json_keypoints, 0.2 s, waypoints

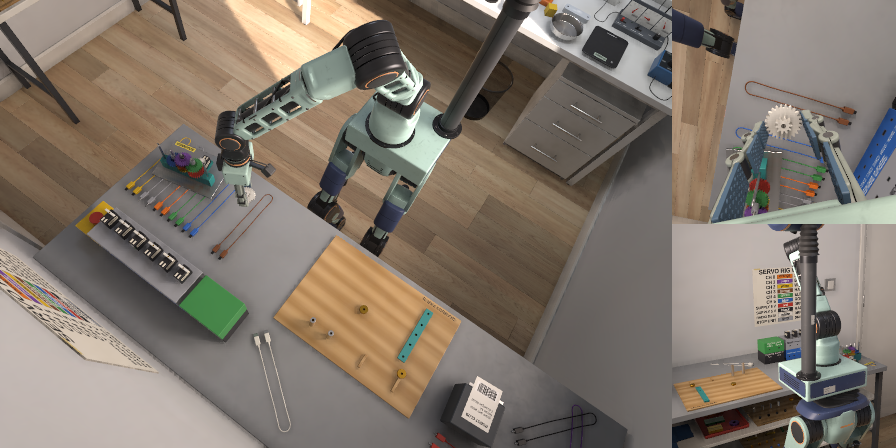R 422 -229 154, 0 0 -100, 86 52 0, 50. Base. Camera 781 187 1173, -39 -14 -91, -56 82 11
{"arm": {"points": [422.6, -229.6, 274.2, 392.0, -247.1, 154.2, 452.0, -211.0, 154.1]}, "base": [0.0, 0.0, 0.000]}

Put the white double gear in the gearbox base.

{"arm": {"points": [425.4, -287.6, 284.2, 397.9, -304.2, 164.2, 452.4, -270.3, 164.2]}, "base": [-0.5, 0.0, -0.001]}
